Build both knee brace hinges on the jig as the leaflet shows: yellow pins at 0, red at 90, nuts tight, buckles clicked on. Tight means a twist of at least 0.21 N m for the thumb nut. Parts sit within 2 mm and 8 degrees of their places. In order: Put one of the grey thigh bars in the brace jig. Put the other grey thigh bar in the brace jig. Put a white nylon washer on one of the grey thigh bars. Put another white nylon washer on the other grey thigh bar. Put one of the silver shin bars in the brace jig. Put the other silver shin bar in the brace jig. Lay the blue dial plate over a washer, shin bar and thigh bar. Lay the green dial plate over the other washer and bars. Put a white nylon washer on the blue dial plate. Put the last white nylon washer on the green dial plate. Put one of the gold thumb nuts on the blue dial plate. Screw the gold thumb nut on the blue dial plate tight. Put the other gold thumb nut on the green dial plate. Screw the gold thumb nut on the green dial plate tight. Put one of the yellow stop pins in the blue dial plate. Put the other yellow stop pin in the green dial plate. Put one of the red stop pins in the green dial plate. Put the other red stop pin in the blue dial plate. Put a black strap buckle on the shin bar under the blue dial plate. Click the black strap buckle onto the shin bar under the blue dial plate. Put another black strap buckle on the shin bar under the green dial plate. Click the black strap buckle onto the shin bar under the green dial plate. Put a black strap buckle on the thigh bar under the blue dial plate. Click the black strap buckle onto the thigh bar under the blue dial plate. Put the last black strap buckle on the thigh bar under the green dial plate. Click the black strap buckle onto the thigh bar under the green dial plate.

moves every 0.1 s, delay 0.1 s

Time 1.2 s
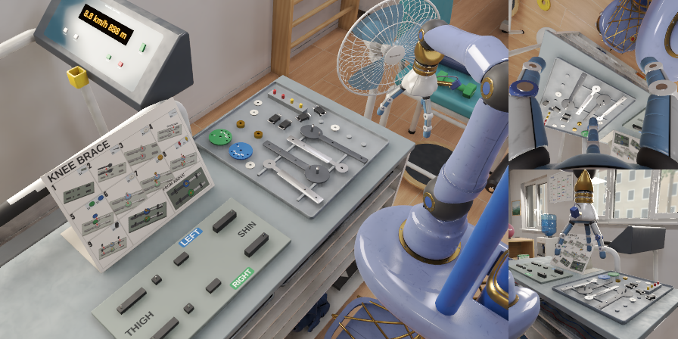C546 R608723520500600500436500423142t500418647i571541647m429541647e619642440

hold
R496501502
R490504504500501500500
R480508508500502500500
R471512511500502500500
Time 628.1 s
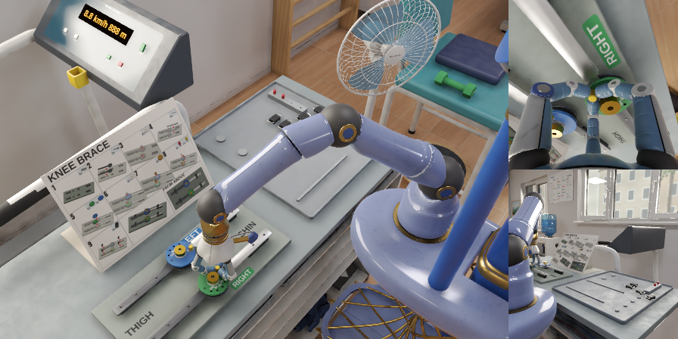C546 R477773423500600500472500404011t500486632i511506631m488507632e545678454

hold
hold
R500499500t500498500i502501500m498501500
hold
Rm499501500
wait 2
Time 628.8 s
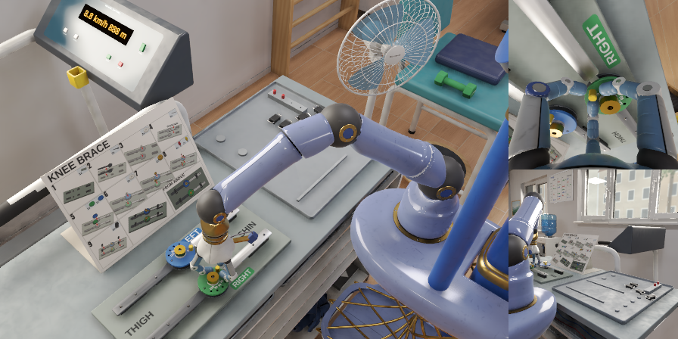C546 R477773423500600500472500404022t500481633i517509632m484509632e546678454

hold
R501498500
R501496500
R500494500
R499493500
R499493500
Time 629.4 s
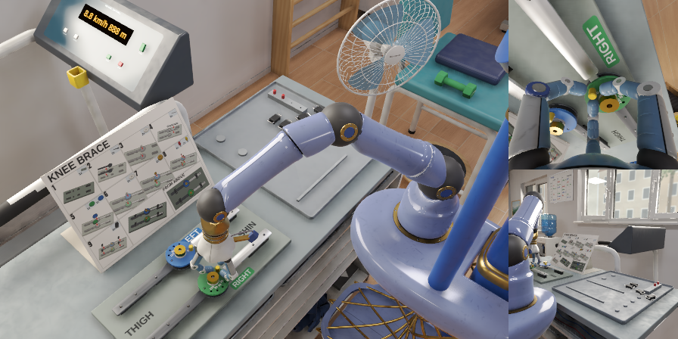C546 R477771423500600500472500404022t500481633i517509632m484509632e546678454

R500493500
R500493500
R500494501
R500496500
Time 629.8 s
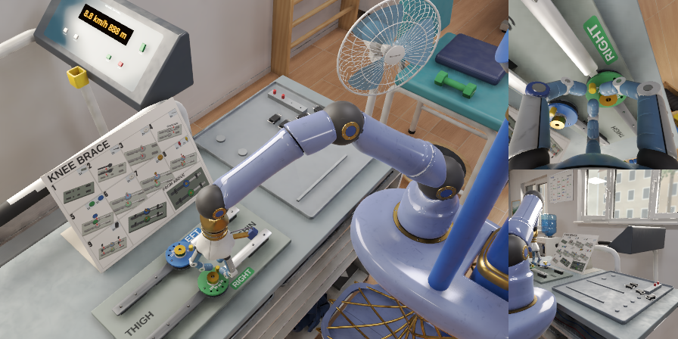C546 R476768423500600500472499404022t500481633i517509632m484509632e547677454

R500497500
R500498500
hold
hold
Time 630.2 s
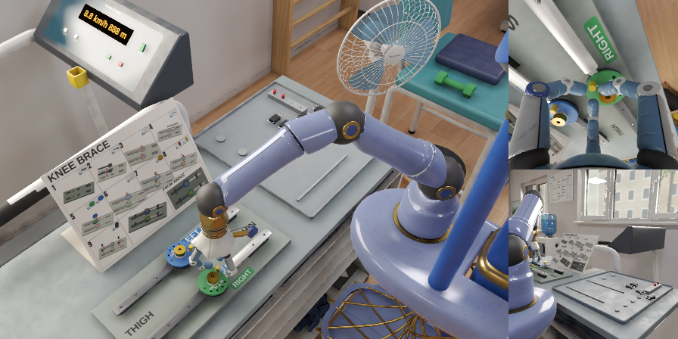C546 R476767423500600500472500404022t500481633i517509632m484509632e547676455

R502496502
R504492505t500499500i501501500m499501500
R507489510500501500500
R510487515500502500500
R512488523500506500500
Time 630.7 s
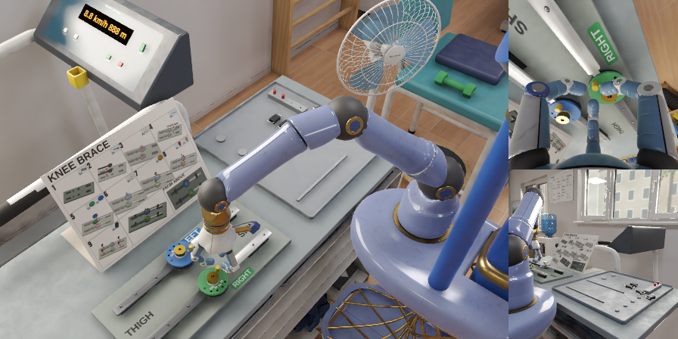C546 R478764425500600500471499404023t500480633i517510632m483510632e549673456

R513491530500510499500
R514494535500513499500
R514497539500514499500
R515498541500515499500
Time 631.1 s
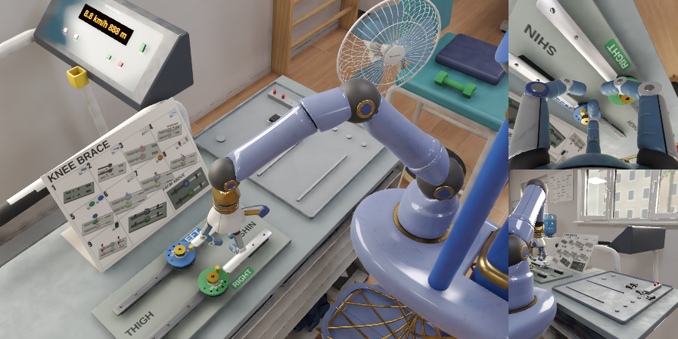C546 R483760437499600499459499409024t500480633i518510632m483510632e556666462

R515499541501516500500
R515500540501516500500
R515499540500515499500
R515499541500515499500
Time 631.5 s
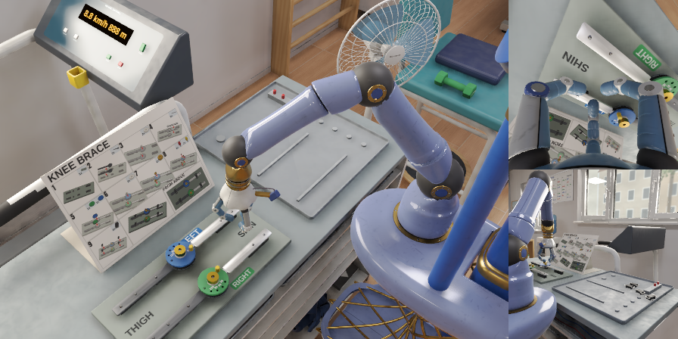C546 R490760455499600500438499421024t500480633i518510632m483510632e562660468

R515499542500516499500
R515499541500516500500
R515499541500515500500
R516499541500515499500
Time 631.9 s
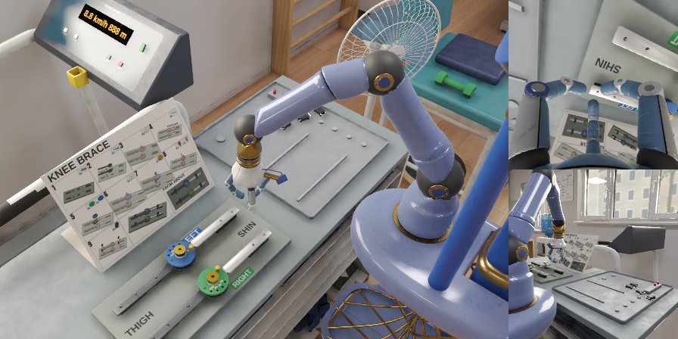C546 R497760474499600499422499438024t500480633i518510632m483510632e568657474

R516498541501516499500
R515498540501516500500
R513498539500515500500
R513499540500515500500
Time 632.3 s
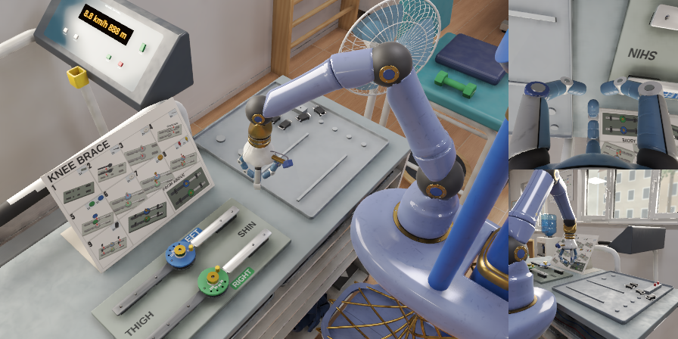C546 R504759492500600500409499458024t500480633i518510632m483510632e573655478

R512499541500516499500
R510500540500517499500
R507502539501516500500
R506503539501516500500
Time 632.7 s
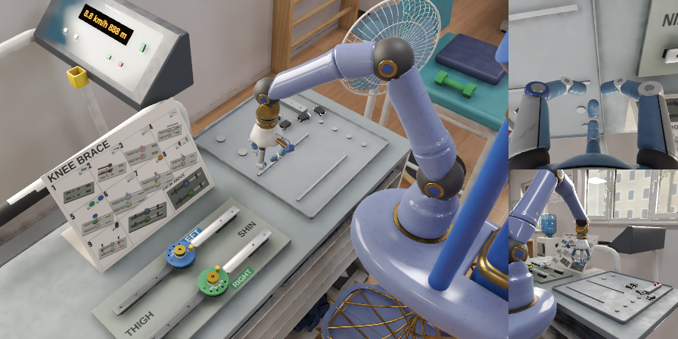C546 R509759509500600499402500482024t500480633i518510632m483510632e574655484

R506503539500517500500
R505502539500517500500
R505502539501517500500
R505502538501517500500
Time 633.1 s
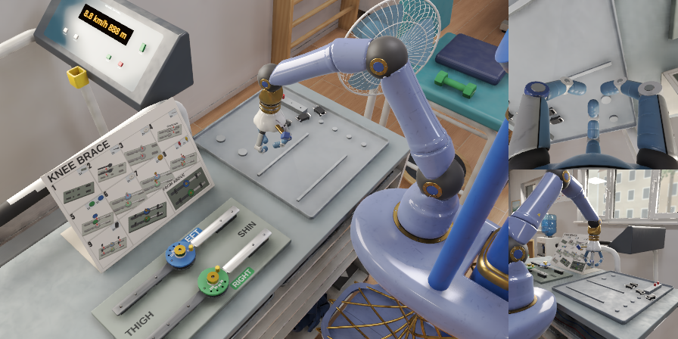C546 R511760527500600499400500507024t500480633i518510632m483510632e573659490

R505502539501516500500
R506503539501516500500e493512513
R507503539500517501500
R506502539500517501500
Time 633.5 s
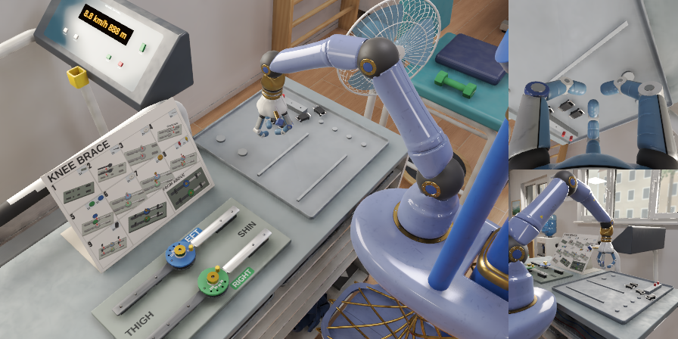C546 R514761544500600500405501532024t500480633i518510632m483510632e570664496

R506502540501517500500
R505502537501515500500
R504502533501514500500
R504502526501511500500
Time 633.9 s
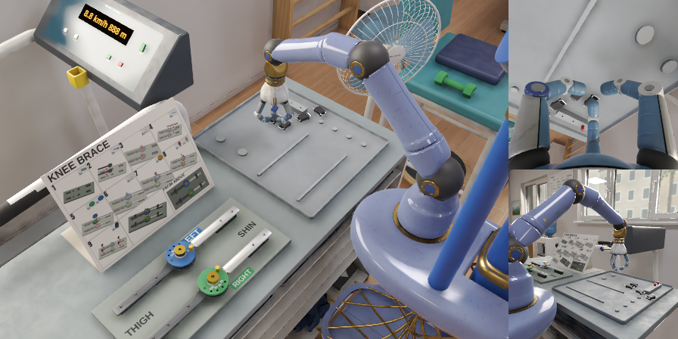C546 R516762561500600499416500554024t500480633i518510632m483510632e568671504

R503502517500507500500
R502501508500504501500
R501500503
hold
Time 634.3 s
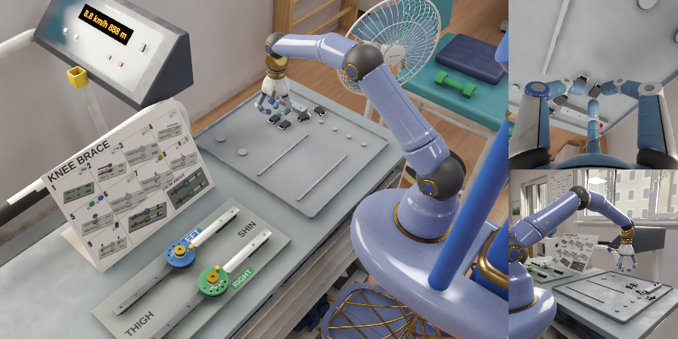C546 R518763569500600499423500564024t500480633i518510632m483510632e567676509

hold
hold
hold
B500496500
B500485500
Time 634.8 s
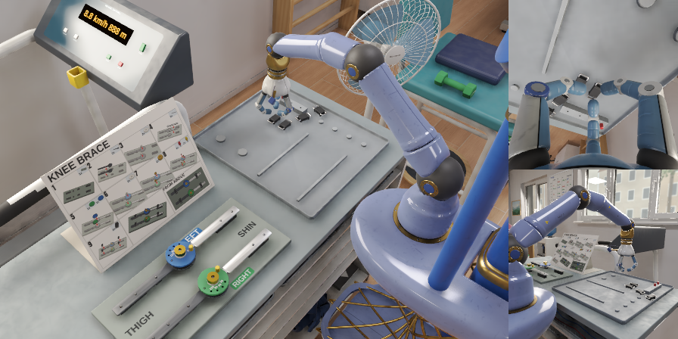C546 R518763569500600500423500564024t500480633i518510632m483510632e567675509

B500472500
R502500502500500500500 B500463500
B500462500
B499466500
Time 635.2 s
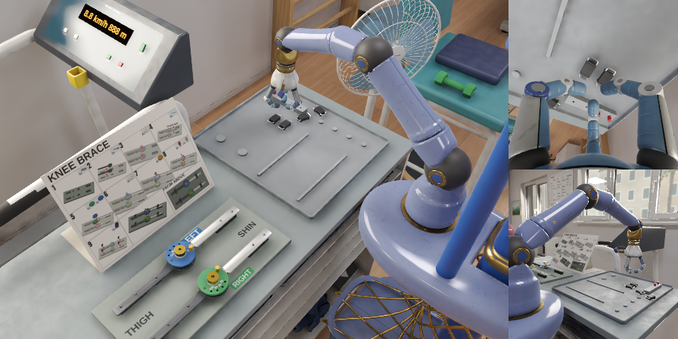C546 R526763579500600500423500564024t500480633i518510632m483510632e574675517

B499478500
hold
hold
hold
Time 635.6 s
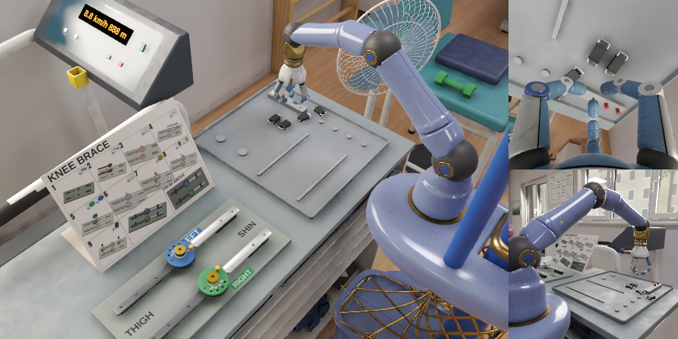C546 R531763584500600500423500564024t500480633i518510632m483510632e580675524

hold
hold
hold
R499501505
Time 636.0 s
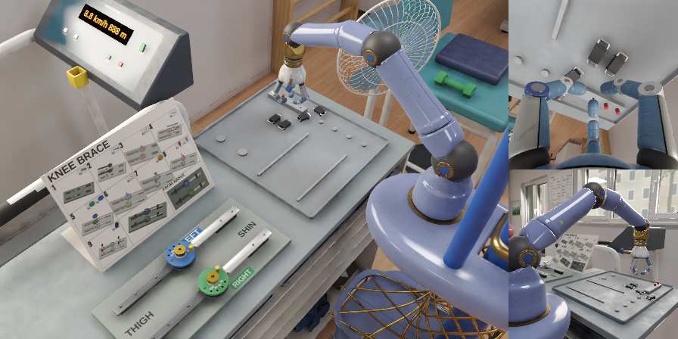C546 R531763584500600500423500564024t500480633i518510632m483510632e580675524

R498502511
R497504516501500501500
R495504521
R495505525502500501500
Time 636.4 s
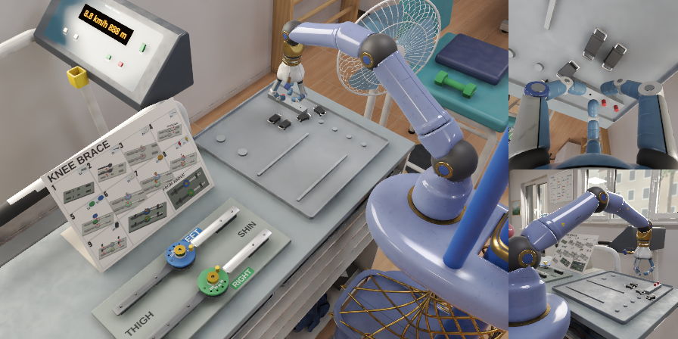C546 R530764590499600501423499564024t500480633i518510632m483510632e579679527

R495506527
R495507527502500501500
R495508527
R495509522501500501500
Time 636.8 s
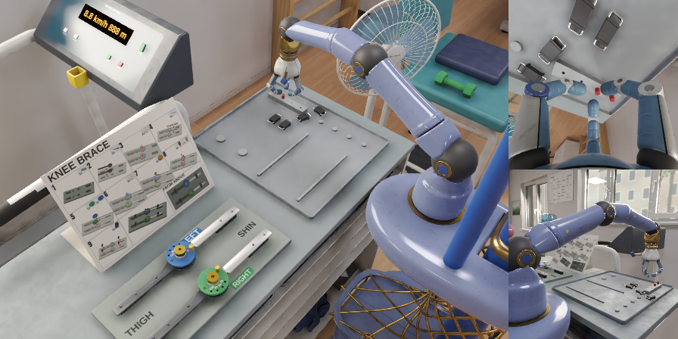C546 R528767601498600503423497564024t500480633i518510632m483510632e578691534

R497510517501500501500
R498510512
R498510507501500501500
R499508504
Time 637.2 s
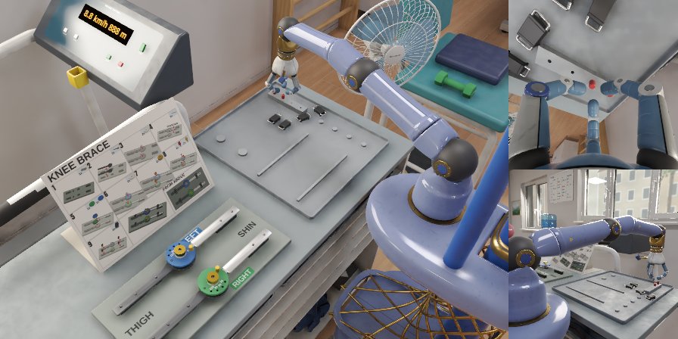C546 R526771608498600503423496564024t500480633i518510632m483510632e577707540

R500506503
hold
hold
hold
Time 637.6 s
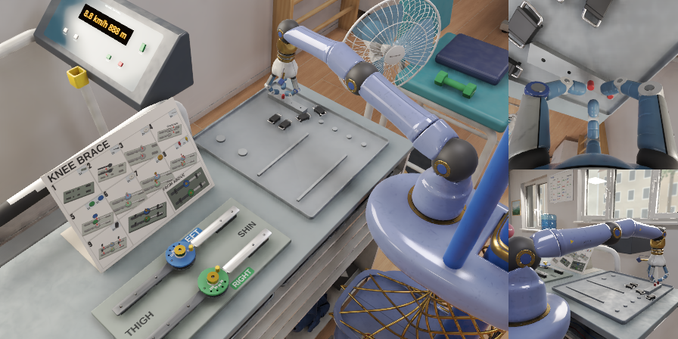C546 R526773609497600504423495564024t500480633i518510632m483510632e577710541

hold
R501502500
R501503500
R501504499
R501505499
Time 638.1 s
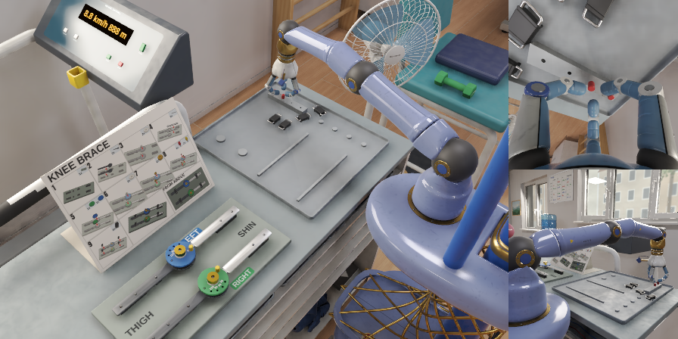C546 R526774609497600504423495564024t500480633i518510632m483510632e577709541

R501505499t500501500i499499500m501499500
R501505500t500502499i498499499m502498499
R500505500t500501500i499499500m501499500
R500505500
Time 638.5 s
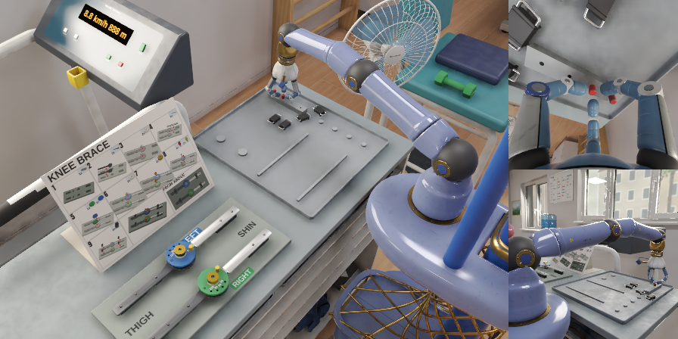C546 R527776609497600504423495564022t500481632i517510632m484509632e577708541

R500505500
R500504500
R500502500
hold
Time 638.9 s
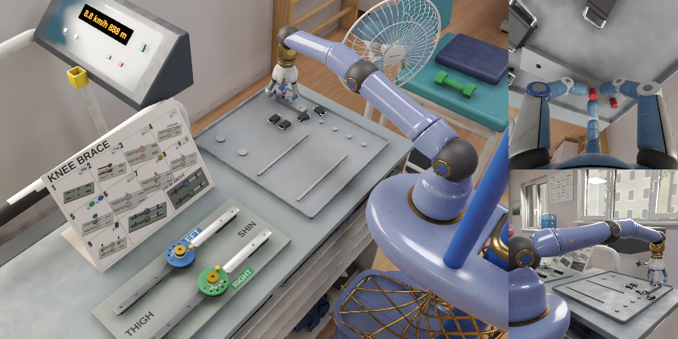C546 R527779609497600504423495564021t500481633i516509632m484509632e577709541

hold
Rt500502500i498499500m502499500
R501500500t500501499i498499499m502499499
Rt500501500i499500500m501500500
Rt500501499i498499499m502499499
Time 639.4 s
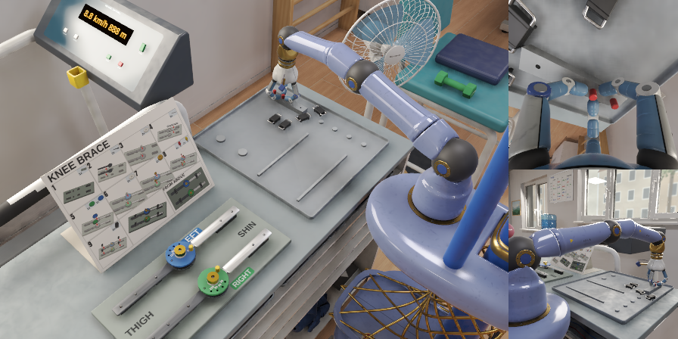C546 R527779609497600504423495564018t500482632i515508632m485508632e577708541

R500501500t500501501i499500501m501500501
Rt500504501i497498501m504498501
R500500500t500504501i497498501
Rt500505500i496498500m504497500
Rt500505500i495497500m505497500
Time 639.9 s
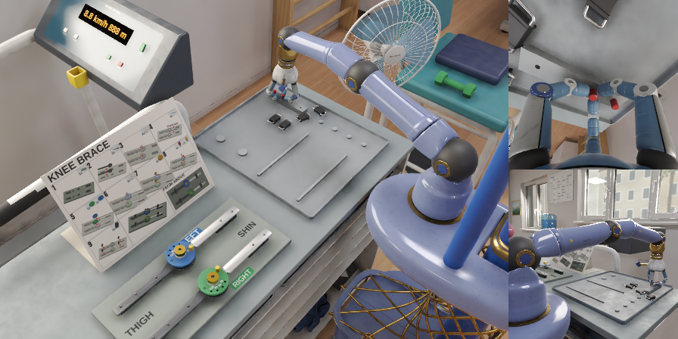C546 R527779609497600504423495564012t500486633i513507633m488507633e577708541

Rt500500499i495497500m500500499
Rt500501498i498499498m503498497
Rt500504496i495497495m506497494
Rm506497495
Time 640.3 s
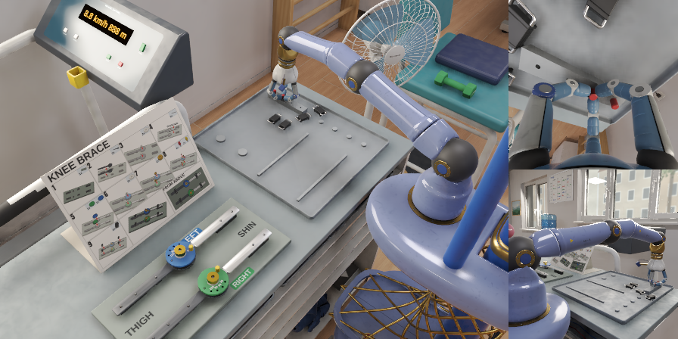C546 R527779609497600504423495564009t500487633i510506634m489506633e577708541

Rt500504498i496498497m506497497
Rm505497497
hold
hold
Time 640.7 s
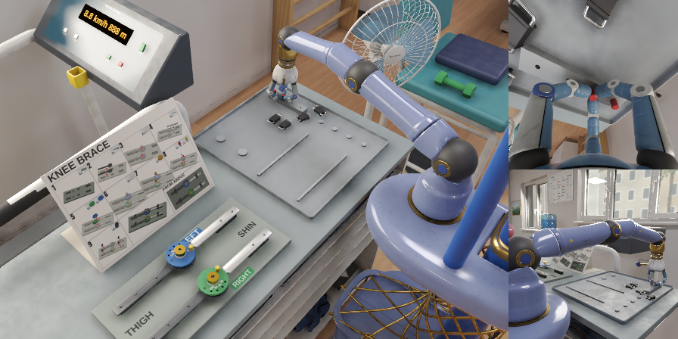C546 R527779609497600504423495564008t500488632i510506632m490506632e577708541

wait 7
R500499500
R500497500
R500496500
R500495500
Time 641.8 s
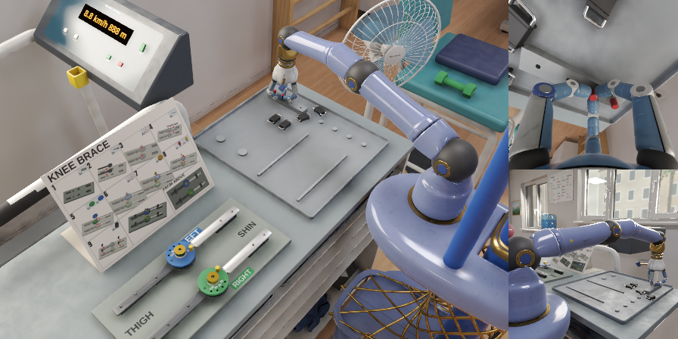C546 R527779609497600504423495564008t500488632i510506632m490506632e577708541

R500495500
R500494500
R500494500
R500494500
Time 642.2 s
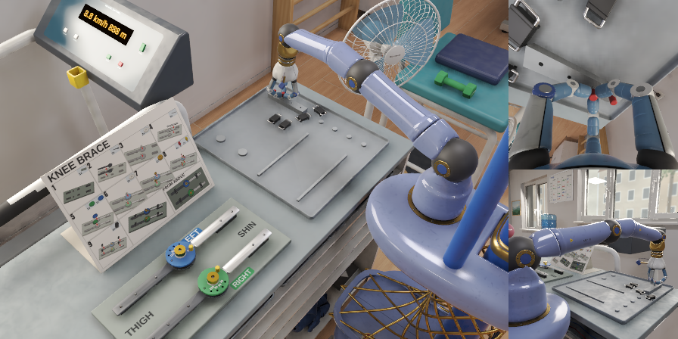C546 R527776609497600504423495564008t500488632i510506632m490506632e577708541

R501494500
R501494500
R501494499
R500495499
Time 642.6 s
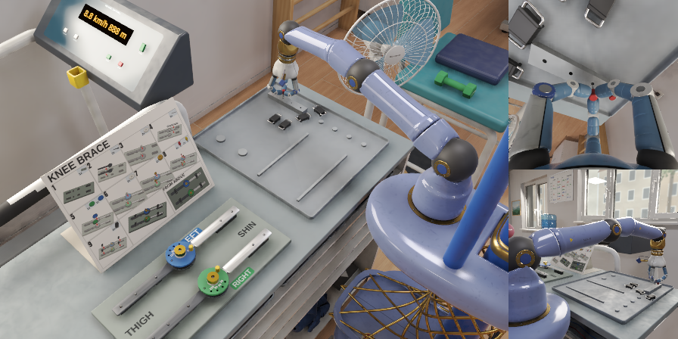C546 R527774609497600504423495564008t500488632i510506632m490506632e577707541

R500495500
R500495500
R501495499
hold
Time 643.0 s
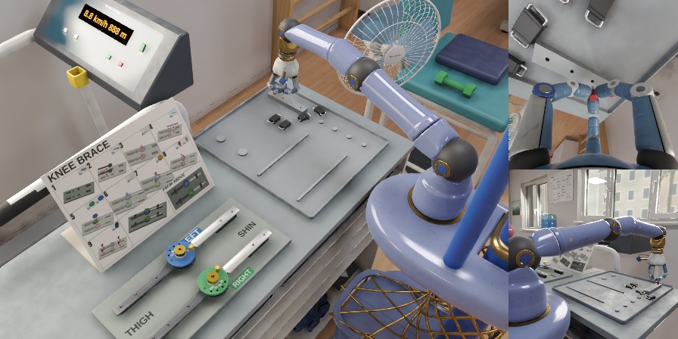C546 R527772609497600504423495564008t500488632i510506632m490506632e577706541

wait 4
R500500500
hold
hold
R500497497
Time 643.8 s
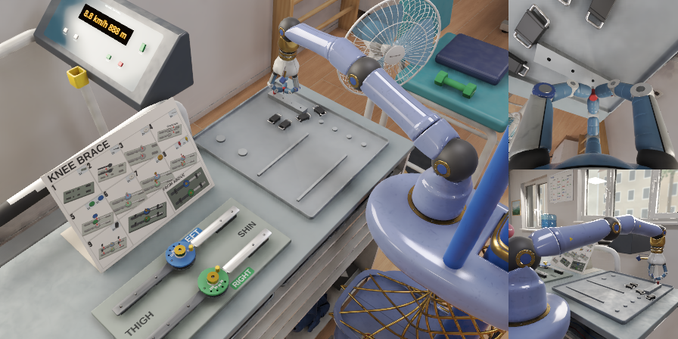C546 R527771608497600504423495564008t500488632i510506632m490506632e577705540

R499494492
R499491486
R500488480
R499487474500498500500i495497496m505496497
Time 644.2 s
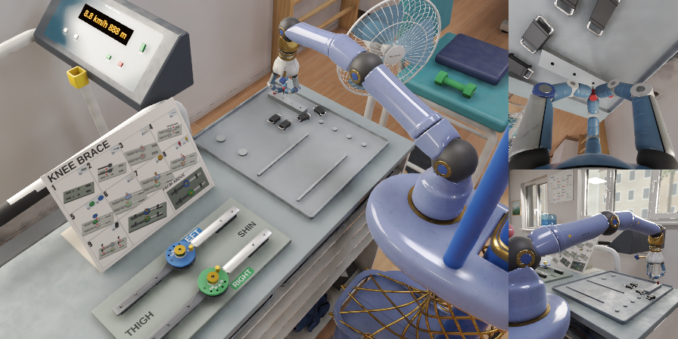C546 R527769605497600504423495564008t500488632i510506632m490506632e577698538

R498488469500495499500m506496496
R496491463500493499500m505496497
R495493459499491499500m506496496
R494495457499490499500t500504498i494497496
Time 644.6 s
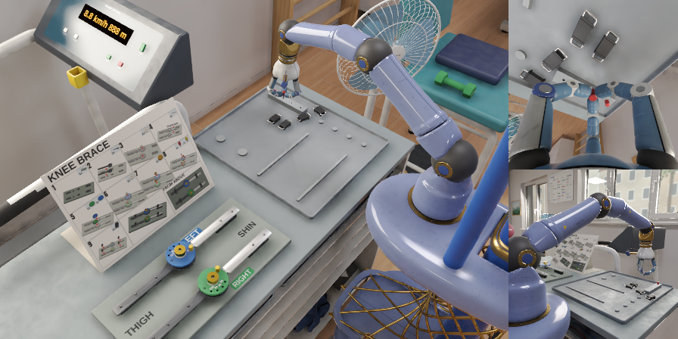C546 R526764592497600504420495559007t500488632i510506632m490506632e578682528

R492497456499489499500t500505497m507496495
R492497456499488500500
R493497457499488500500
R493497456499489499500t500504497m506496496
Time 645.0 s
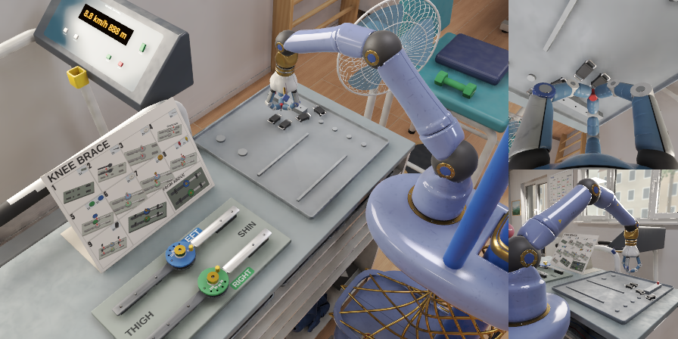C546 R523763573497600503411496545007t500488632i510506632m490505632e579671518

R492497456499489499500t500503498i495497497m505497497
R493497457499489499500t500504498i495497496m506496496
R495498457500489499500t500503498i495497497m505497497
R494498456500489499500i496498497
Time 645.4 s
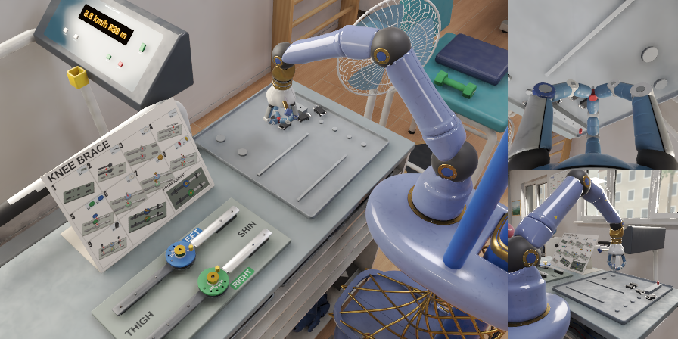C546 R519762554497600502404496529007t500488632i510505632m490505632e581664509

R493498456499489499500
R493499456499488499500
R493500455499488500500
R493498455499489500500
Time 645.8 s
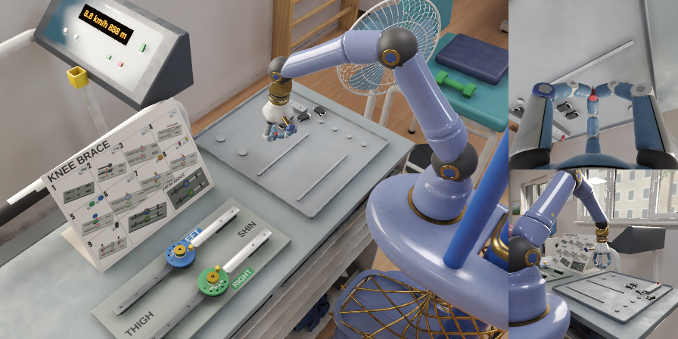C546 R517761534498600502401497512007t500488632i510506632m490505632e582659501

R493497456499489499500
R493497458499489499500
R493497458499489500500
R492497458500489500500
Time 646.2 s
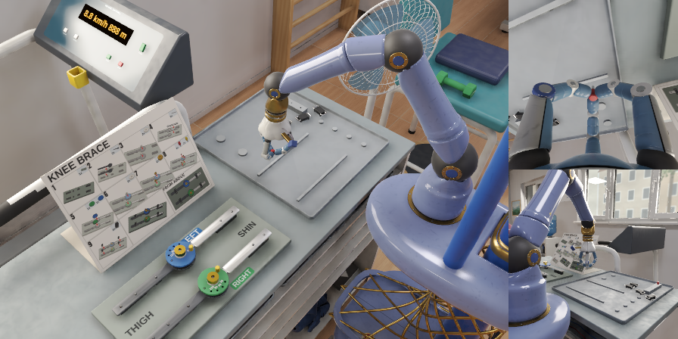C546 R514760515498600501400498495007t500488632i510506632m490505632e583657494

R491498458500489499500
R489499460499490500500
R489499462499490500500
R489500463499490500500
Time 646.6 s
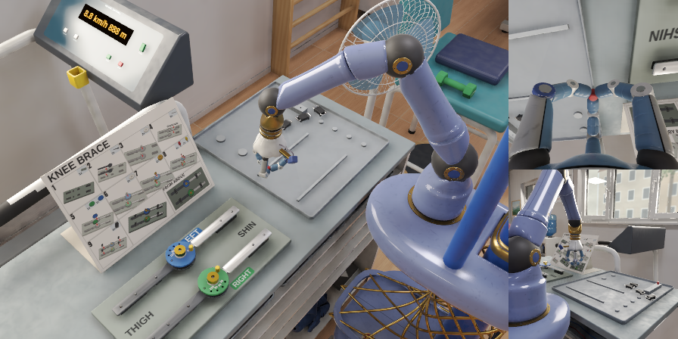C546 R509760497498600501402498479007t500488632i510506632m490505632e581657488

R488501462499490500500
R488501463500490501500
R488501464500491501500
R488501463500491501500
